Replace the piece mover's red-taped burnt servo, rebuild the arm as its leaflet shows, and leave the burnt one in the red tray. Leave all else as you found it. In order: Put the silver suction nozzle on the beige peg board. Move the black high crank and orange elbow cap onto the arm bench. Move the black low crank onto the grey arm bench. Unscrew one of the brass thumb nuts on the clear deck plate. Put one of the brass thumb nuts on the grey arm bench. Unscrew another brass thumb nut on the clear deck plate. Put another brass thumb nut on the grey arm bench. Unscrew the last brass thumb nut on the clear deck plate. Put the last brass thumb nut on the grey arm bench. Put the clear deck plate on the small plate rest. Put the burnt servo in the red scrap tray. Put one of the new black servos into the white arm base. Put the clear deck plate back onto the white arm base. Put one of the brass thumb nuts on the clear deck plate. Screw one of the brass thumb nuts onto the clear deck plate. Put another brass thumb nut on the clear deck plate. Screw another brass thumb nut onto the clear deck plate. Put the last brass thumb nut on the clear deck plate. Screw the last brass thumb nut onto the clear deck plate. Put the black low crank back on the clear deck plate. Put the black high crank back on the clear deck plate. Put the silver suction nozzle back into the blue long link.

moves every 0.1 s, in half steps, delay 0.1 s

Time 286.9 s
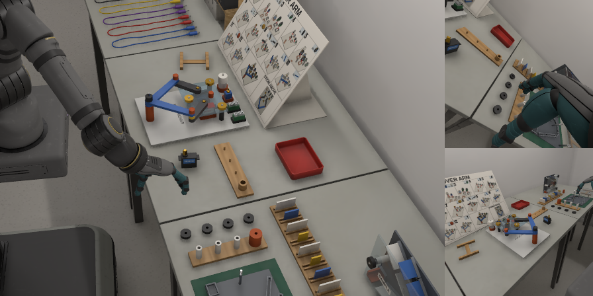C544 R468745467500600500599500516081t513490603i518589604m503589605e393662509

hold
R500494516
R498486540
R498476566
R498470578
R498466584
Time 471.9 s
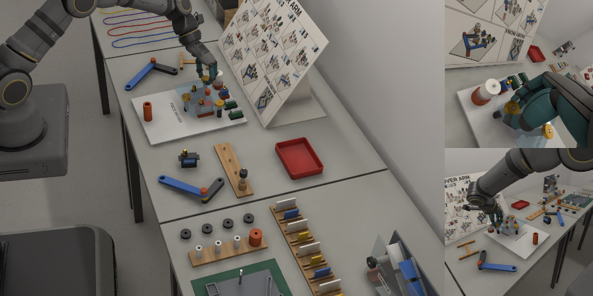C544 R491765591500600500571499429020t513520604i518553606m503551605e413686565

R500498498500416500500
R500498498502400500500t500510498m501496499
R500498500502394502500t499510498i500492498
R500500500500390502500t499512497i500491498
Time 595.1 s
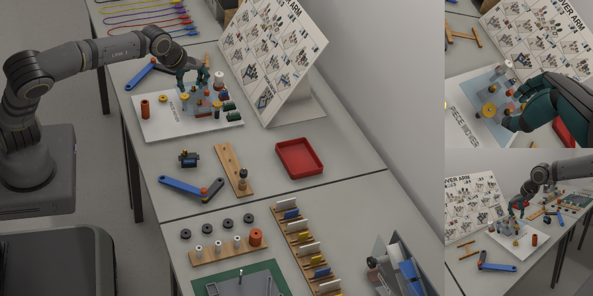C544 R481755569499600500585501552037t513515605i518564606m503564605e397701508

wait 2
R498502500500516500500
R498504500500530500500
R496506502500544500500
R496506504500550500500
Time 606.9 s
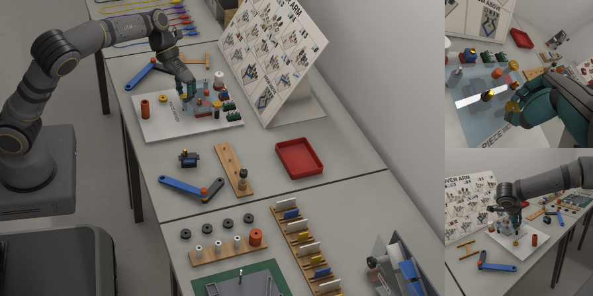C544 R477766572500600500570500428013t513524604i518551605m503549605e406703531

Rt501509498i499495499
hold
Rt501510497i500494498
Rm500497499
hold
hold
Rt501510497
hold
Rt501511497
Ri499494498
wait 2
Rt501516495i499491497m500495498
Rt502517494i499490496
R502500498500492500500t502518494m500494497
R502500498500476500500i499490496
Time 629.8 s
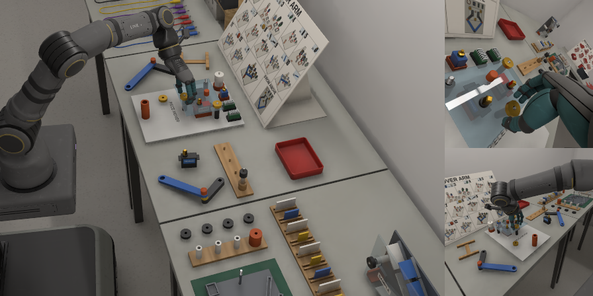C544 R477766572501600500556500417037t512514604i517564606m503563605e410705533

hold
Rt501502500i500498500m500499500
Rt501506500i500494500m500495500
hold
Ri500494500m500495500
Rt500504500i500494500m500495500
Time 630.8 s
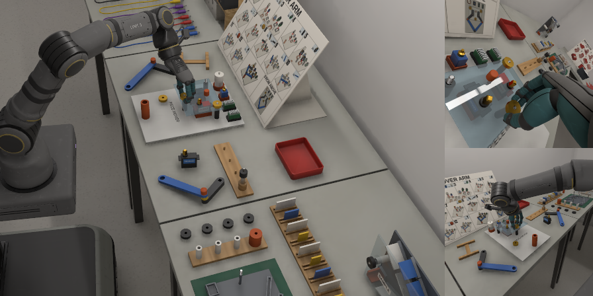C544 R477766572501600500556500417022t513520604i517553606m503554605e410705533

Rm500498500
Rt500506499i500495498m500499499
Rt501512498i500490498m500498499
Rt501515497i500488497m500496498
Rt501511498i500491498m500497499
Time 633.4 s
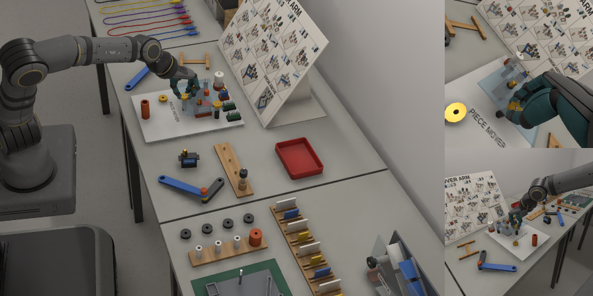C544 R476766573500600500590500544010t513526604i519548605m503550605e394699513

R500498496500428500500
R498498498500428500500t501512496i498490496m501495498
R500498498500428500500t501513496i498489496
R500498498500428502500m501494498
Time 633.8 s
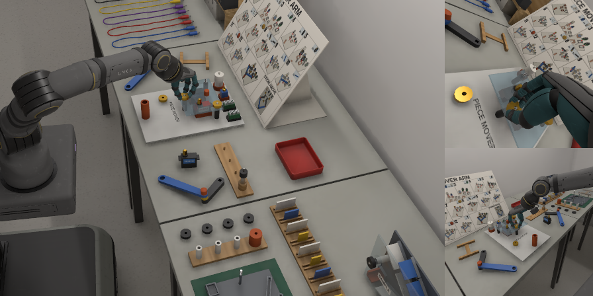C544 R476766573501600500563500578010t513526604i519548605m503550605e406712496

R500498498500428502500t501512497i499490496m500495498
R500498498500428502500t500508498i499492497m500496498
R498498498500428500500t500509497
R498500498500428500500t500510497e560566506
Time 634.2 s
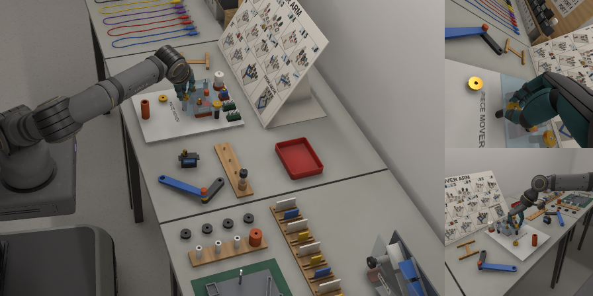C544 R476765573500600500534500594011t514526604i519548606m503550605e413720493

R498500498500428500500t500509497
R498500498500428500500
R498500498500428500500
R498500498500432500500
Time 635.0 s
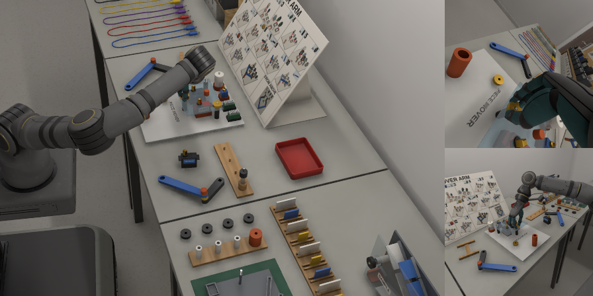C544 R476766572501600500462500592011t514525604i518548605m503550605e429735502

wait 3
Rt500506498i499496498m501498499
Rt500501500i500499500m500499500
Rt500499500i500501500m500501500
Rt500499500i500501500m500502500
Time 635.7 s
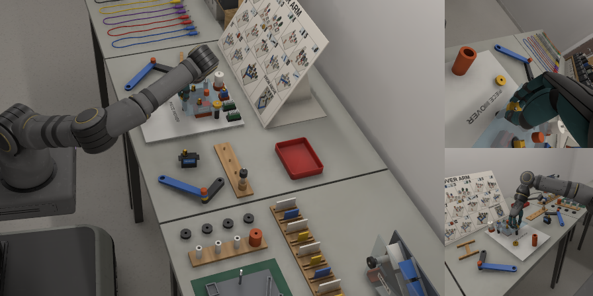C544 R476765572501600500459500591014t514524604i519549606m503551605e429735502

Rt500498500i500502500m500502500
Rt500497500i500503500m500503500
R500500500t500492500i500511500m500509500
Rt500491501i500514500m500511500
Rt499494500i499511500
hold
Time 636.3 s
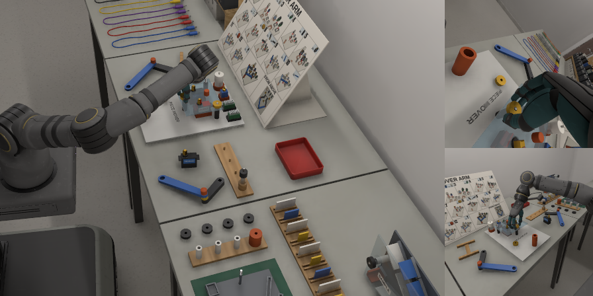C544 R476765572501600500459500591029t513517604i519558606m503559605e429735502

hold
hold
R500496500m501500500
R502488500
R504480500500506500500
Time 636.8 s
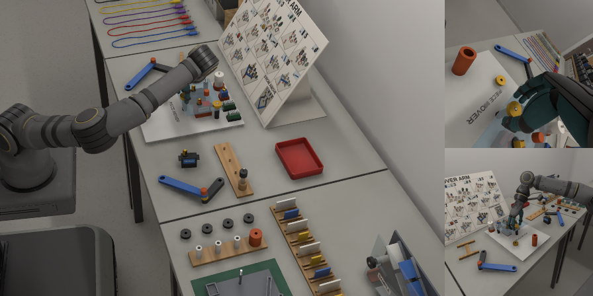C544 R476765572501600500459500591036t513515604i518564606m504564605e429735502

R504478500500520500500
R504480500500542500500
R502488498500566500500e460472456
R502494498500584500500
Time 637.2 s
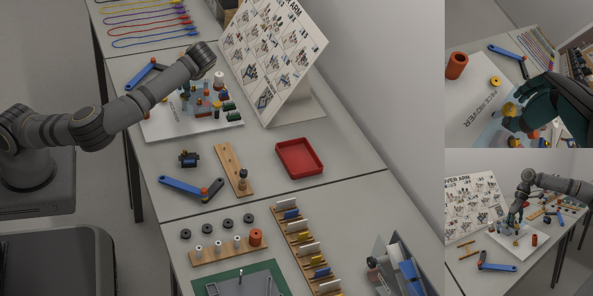C544 R476762572501600500470500595036t513515604i518564606m504564605e428733502

R500498498502594500500
R500498500502598500500
R500498500502600500500
R500500498502600500500e416412502
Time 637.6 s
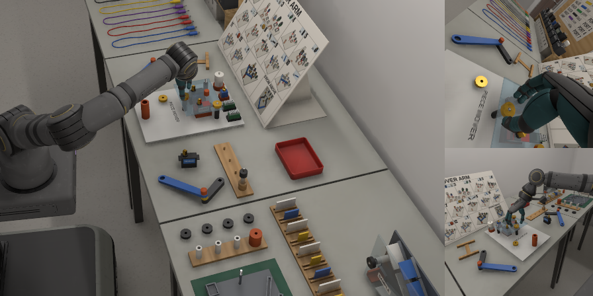C544 R476762572501600499525500597036t513515604i518564606m504564605e415722494

R500500498502600500500
R500500498502600500500
R500500500502600500500
R500500500502602500500
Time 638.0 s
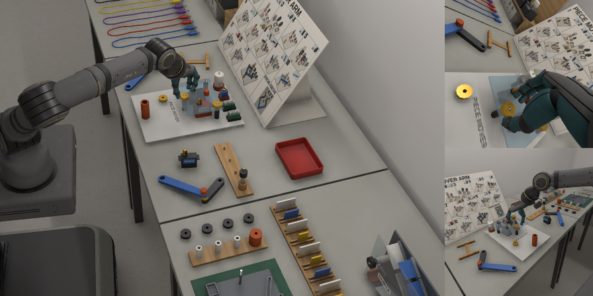C544 R476762572500600500566500575036t513515604i518564606m504564605e405711497

R502502500502602500500
R502502500500602500500
R502502500500600500500
R502496498500602498500
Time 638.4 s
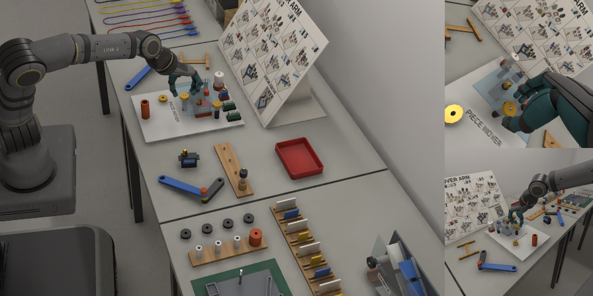C544 R476763572499600500597501525036t513515604i518564606m504564605e389697520

R502494498500602498500
R502492498500602496500
R502496498500602498500
R502500498500602498500
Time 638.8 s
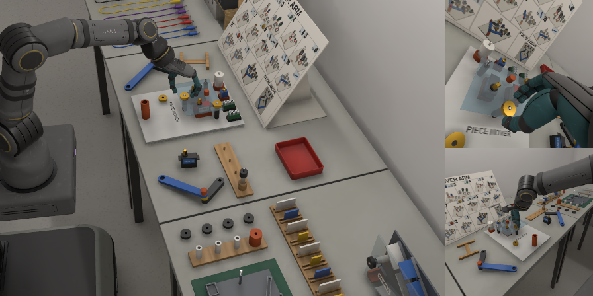C544 R476762572499600500598501479036t513515604i518564606m504564605e390696526

R502500498500602498500e590536520
R502502498498596500500
R502502498498584500500
R500504498498566500500
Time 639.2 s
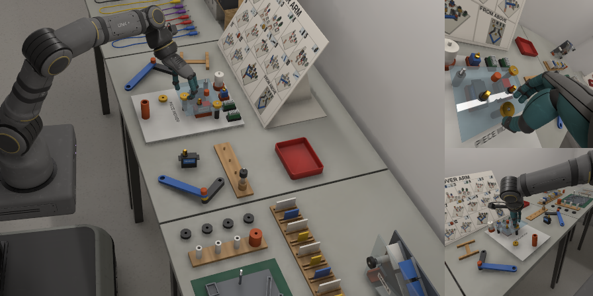C544 R477762572500600501574500433036t513515604i518564606m504564605e402701529

R500510498
R500516498
R500518498
R500518498500502500500
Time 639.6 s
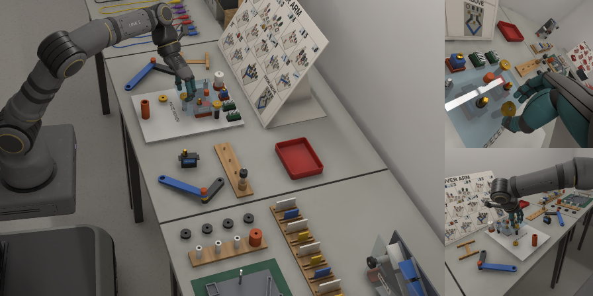C544 R477764572501600500557500418036t513515604i518564606m504564605e409705532

hold
hold
hold
hold
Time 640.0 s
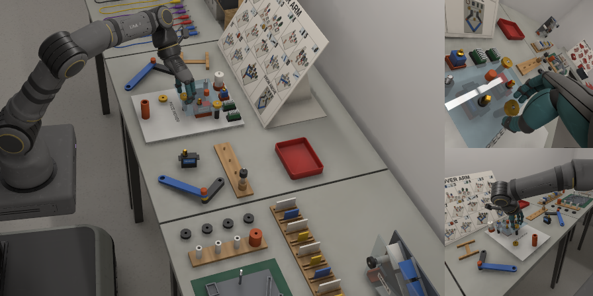C544 R477765572501600500556500417036t513515604i518564606m504564605e410705532

Rt500501501i500497500m500498500
Rt500505501i500494500m500495500
Rt500505500i500494500
Rt500506500i500493500m500495500
Rt500506500i500493500m500495500
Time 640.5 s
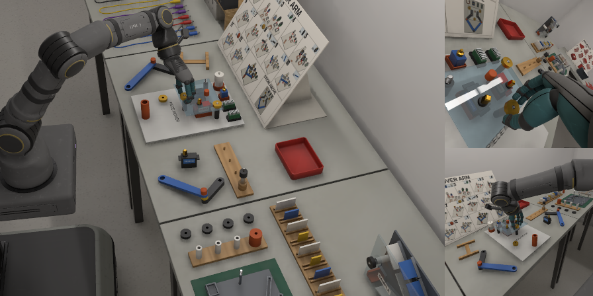C544 R477765572501600500556500417028t513519605i518558606m504559605e410705532

Ri500493500m500495500
Rt500499500i500498500m500495500
Ri500499499m500495500
Rm500495500
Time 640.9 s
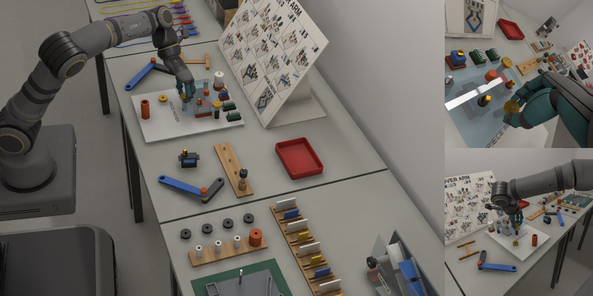C544 R477765572501600500556500417022t513520605i518555606m504554605e410705532

Rt500505499i500495499m500499500
Rt501512498i500491498m500499499
Rt501516496i500489497m500498498
Rt501514497m500496498
Ri499489497
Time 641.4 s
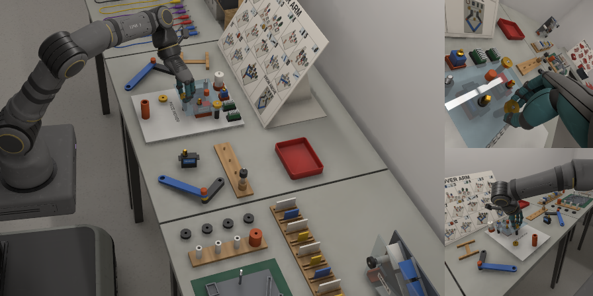C544 R477765572501600500556500417019t512521605i518553606m504552605e410705532

hold
Rt502514496
R500498500500488500500
R500498500500470500500t502515496i499489496
R502498500500452500500i499488496m500496498
R502498500500440500500
R502498502500432500500e452474470
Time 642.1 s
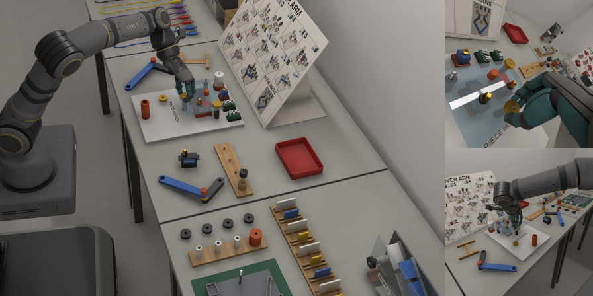C544 R477765572501600500565500424019t512522605i518553606m504552605e407704531

R500500502500430500500t502513497i499489497m500497499
R500500502500428500500
R500498502500428500500
R500500502500428500500
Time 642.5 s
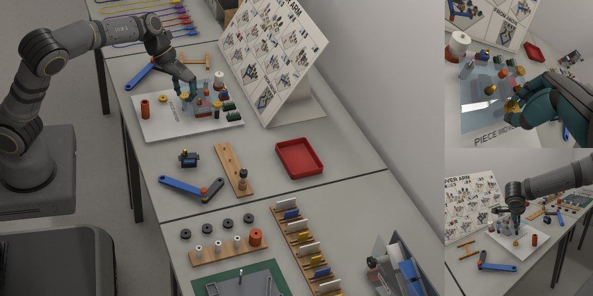C544 R477765572500600500590500456019t513522605i517554606m503552605e397699526

R500500502500428500500t501513497i500488496
R500500500500428500500t501514496m501496498
R500500500500428500500t501515496i500486495m501495498e470492480
R500500500500428500500t502517495i499485495
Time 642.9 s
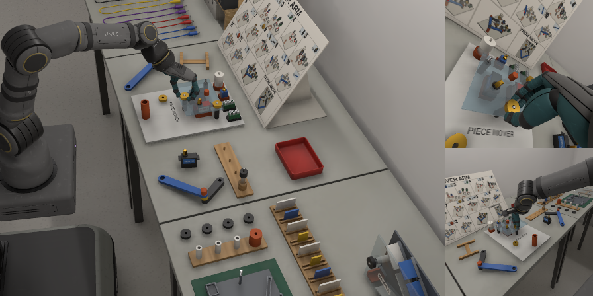C544 R477765572500600500599500488019t513522605i518554606m503553605e391697525

R500500502500428500500
R500500502500428500500
R500498500502428500500
R498498500502428500500
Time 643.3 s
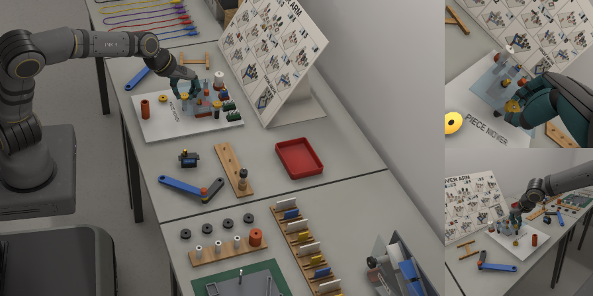C544 R477765572500600499597500526019t512522604i518554606m504553605e391697519

R498500500502428500500
R498500500500428500500
R498500502500428502500
R498500502500426502500e574586424
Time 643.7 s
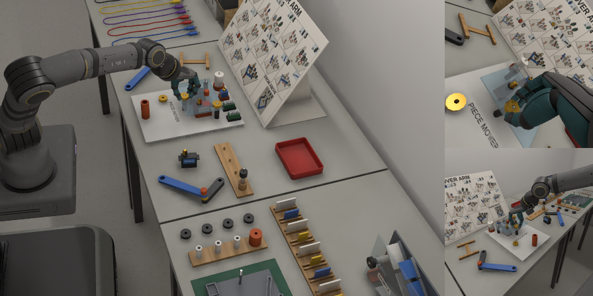C544 R477765572501600500577499564019t512522604i517554606m504553605e401706501

R496502500500426502500
R496502500500426502500
R496502500500428502500
R496500500500428502500
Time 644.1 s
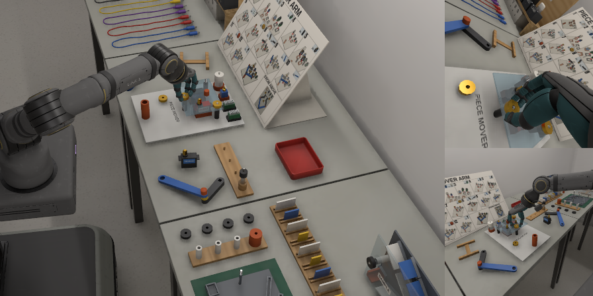C544 R477765572501600500552499586019t512522604i517554606m504553605e409716494

R496500500500428500500
R496500500498426500500
R496500498498426502500
R496502498498426502500
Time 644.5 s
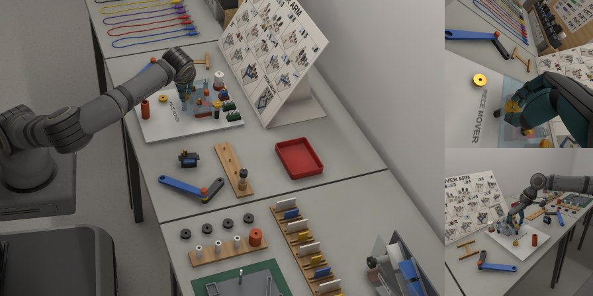C544 R477765572501600501512499599019t512522604i517554606m504553605e420728493

R496502498498428502500e554548542
R496500498498432502500
R496500498498438502500
R496500498498454502500
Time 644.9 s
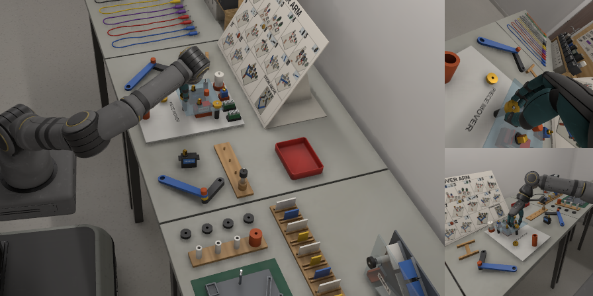C544 R476765572501600501479500598019t512522604i517554606m504553605e426734498

hold
hold
hold
R498500498498498502500
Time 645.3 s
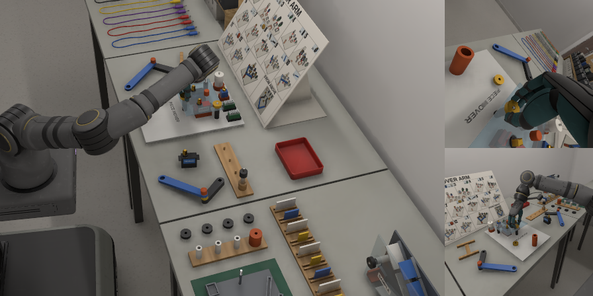C544 R476765572501600501460500592019t512522604i517553606m504553605e429736502

hold
hold
hold
Rt503514496i500488496
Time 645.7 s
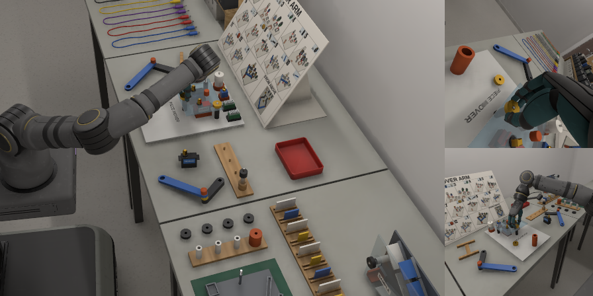C544 R476765572500600501459499591019t512522605i518554606m504553605e430736503

Rt501506499i500495499m500498500
Rt500499500i500501500m500501500
hold
Rt500499500i500502500m500502500
Rt500498500i500502500m500502500
Rt500496500i500505500m500505500
Rt501492499i500509499m500510499
Rt501495500m500508500
Rt501498500i500504499
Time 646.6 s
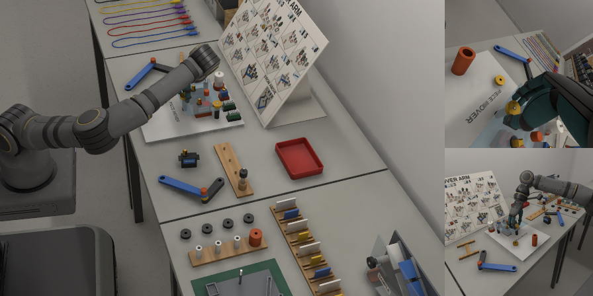C544 R476765572500600500459500591030t512517605i518560606m504559605e430736503

hold
R500494500
R500486500
R500480500500512500500
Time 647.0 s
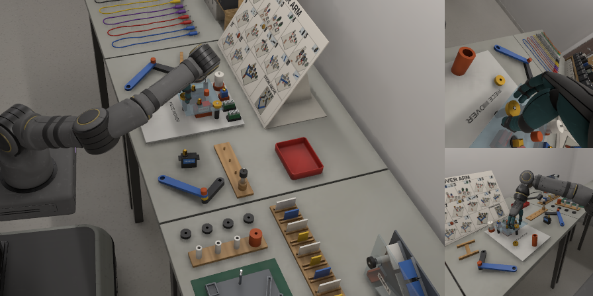C544 R476765572500600500459500591037t513515605i518564605m504564605e430736503

R500478500500530500500
R500482500500556498500
R500488500500576498500
R500496500500590500500e438452442
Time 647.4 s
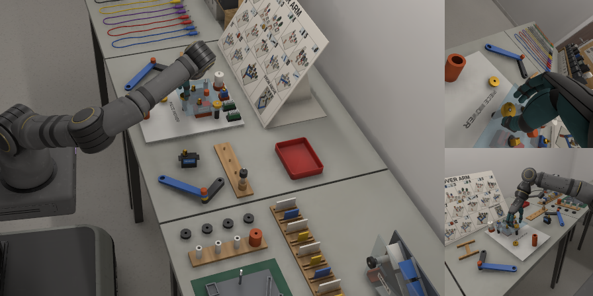C544 R476762572500600499480501598037t513515605i518564605m504564605e425732499

R500498500502596500500
R502500500502600500500
R502500500502600500500
R502500500502600500500
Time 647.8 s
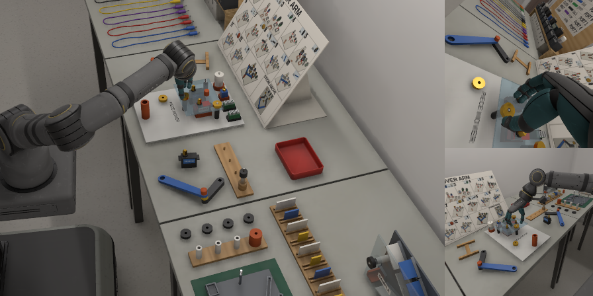C544 R476761572500600499531501595037t513515605i518564605m504564605e415722493

R500500500502600500500
R500500500502600500500e408400564
R502502498502602500500
R502500498502602500500
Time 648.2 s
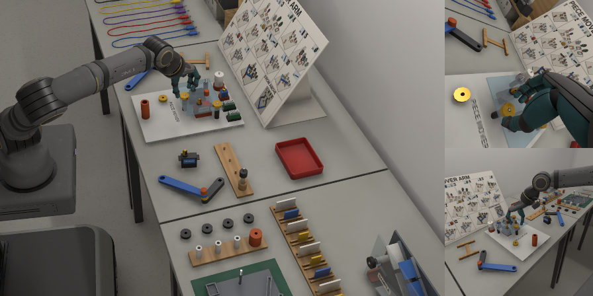C544 R476761573500600500570500571037t513515605i518564605m504564605e404710498

R502502498500602500500
R502502500500602500500
R502500500500600498500
R502496498500602496500
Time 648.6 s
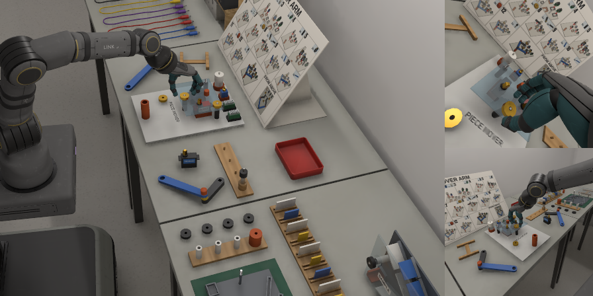C544 R476762572499600500597501525037t513515605i518564605m504564605e392698516

R502492496500602496500
R502494496500602498500
R502496496500602498500
R502500498500602498500e586534518
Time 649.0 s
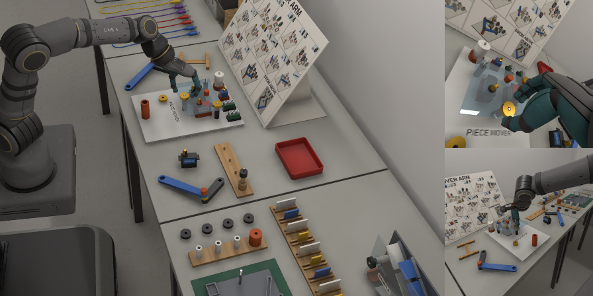C544 R477761572500600501594501466037t513515605i518564605m504564605e394697526

R502502498498600498500
R500502498498590500500
R500502498498576500500
R498508500500552500500
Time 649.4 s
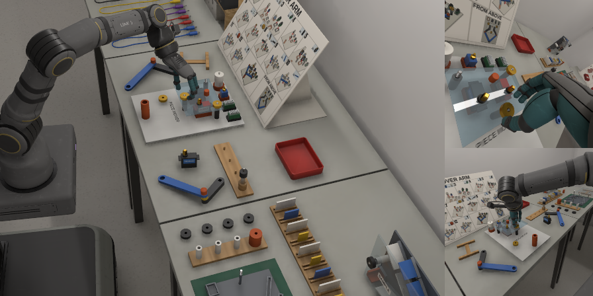C544 R477761572500600501570500429037t513515605i518564605m504564605e404702529

R500514500500530500500
R500520500
R500522500
hold
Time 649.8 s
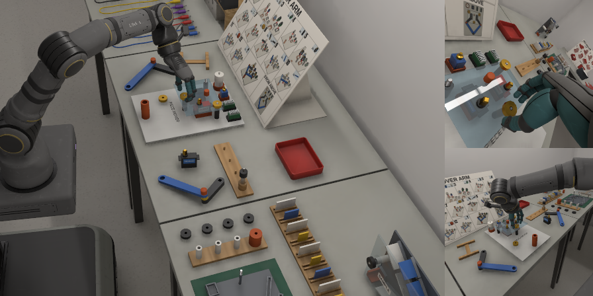C544 R477764572501600500556500417037t513515605i518564605m504564605e409705532

R500510500
hold
hold
R500500498
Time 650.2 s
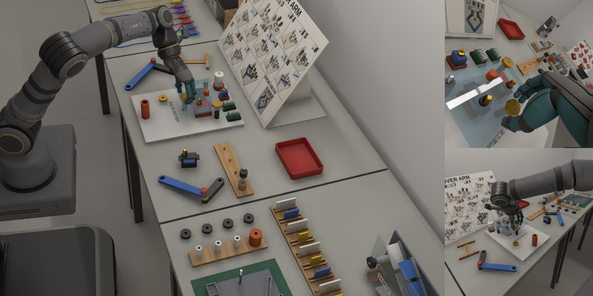C544 R477765572501600500556500417037t513515605i518564605m504564605e410705533

hold
Rt500503500i500499500m500498500
Rt500506500i500495500m500495500
Rt500506500
Rt500505500i500495500m500495500
Rt500505500i500495500m500495500
